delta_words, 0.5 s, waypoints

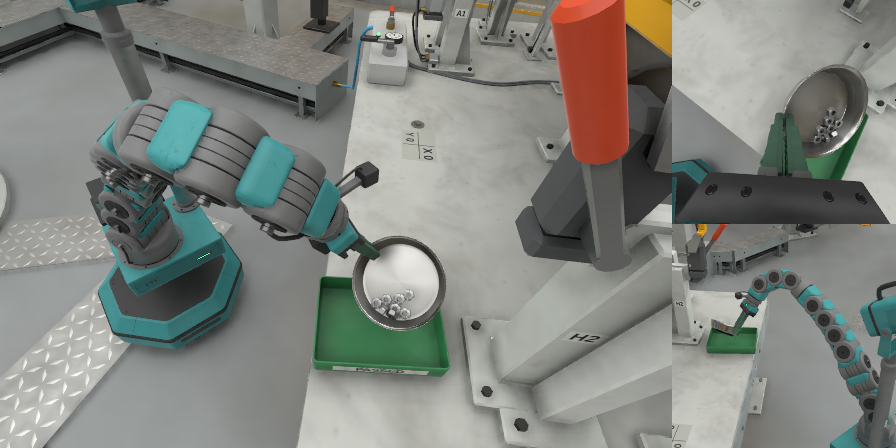R 75 451 335, 53 81 25, 42 0 -91, 2. Camera 579, 3 75 66, 100 -4 0

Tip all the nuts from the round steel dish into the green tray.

R left 4 down 1 near 7 tipaway 11 tipright 8 close 2
